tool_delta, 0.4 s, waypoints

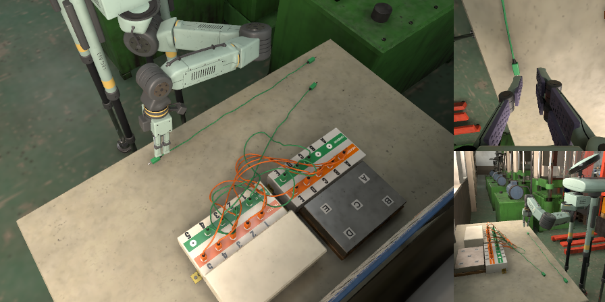R -190 905 559, -8 99 -15, 52 -8 -85, 21. Base. Camera 1009, 1 86 52, 100 -1 0

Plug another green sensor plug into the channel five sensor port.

R497473523506493482499
